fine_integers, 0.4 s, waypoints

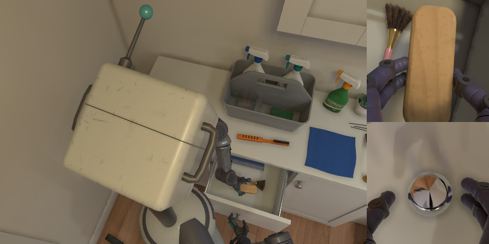R 232 -56 662, 30 75 -59, -62 62 47, 54, tips 0 -33 96, 8 32 96, -8 33 97. L 316 41 708, 42 -28 -86, -56 -83 0, 29, tips 0 22 95, 8 -19 96, -8 -19 97. Camera 15 -192 1973, 15 45 -88, 90 -44 -7
23171,-5580,66226,-6640,22968,9528,5436,0,-3333,9603,760,3212,9644,-760,3254,9662,31585,4051,70753,27688,-8399,7526,2932,0,2183,9531,760,-1880,9630,-760,-1879,9652

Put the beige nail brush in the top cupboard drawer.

23158,-5585,66225,-6640,22964,9532,5441,0,-3316,9554,760,3183,9645,-760,3244,9668,31639,3383,63017,27375,-8821,7612,1481,0,-825,8126,760,711,8435,-760,807,8453
